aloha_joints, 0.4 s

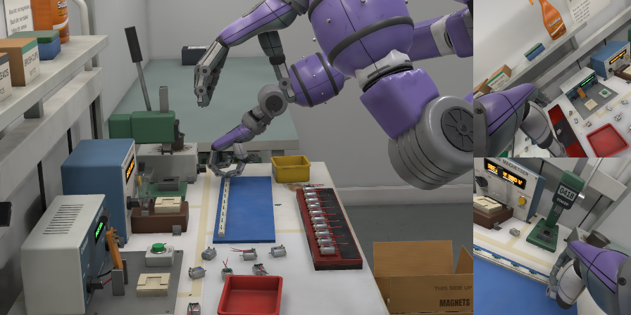R joints 95 59 -91 64 86 -26 15, 620 -417 25, 5 13 -99, 100 -9 3, 0, tips 17 39 106, 19 51 108, 7 44 67, -10 41 60. L joints 94 42 -21 108 53 -115 31, 534 264 370, 0 0 -100, -100 0 0, 96, tips 15 12 123, 21 -106 124, 4 -106 125, -13 -107 122. Torso joints 404. Base. Camera 492 1248 570, 6 -96 -28, -100 -5 -3
[1.646, 0.739, -0.370, 1.880, 0.927, -2.007, 0.533, 1.00, 0.015, 0.012, 0.123, 0.021, -0.106, 0.124, 0.004, -0.106, 0.125, -0.013, -0.107, 0.122, 1.660, 1.027, -1.593, 1.118, 1.508, -0.456, 0.254, 0.00, 0.017, 0.039, 0.106, 0.019, 0.051, 0.108, 0.007, 0.044, 0.067, -0.010, 0.041, 0.060, 0.404, 0.000, 0.000, 0.000]

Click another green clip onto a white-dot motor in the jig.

[1.646, 0.738, -0.370, 1.879, 0.927, -2.007, 0.533, 1.00, 0.015, 0.012, 0.123, 0.021, -0.106, 0.124, 0.004, -0.106, 0.125, -0.013, -0.107, 0.122, 1.715, 1.214, -1.604, 1.502, 1.191, -0.540, 0.620, 0.00, 0.017, 0.042, 0.105, 0.019, 0.049, 0.106, 0.007, 0.044, 0.067, -0.010, 0.041, 0.061, 0.404, 0.000, 0.000, 0.000]
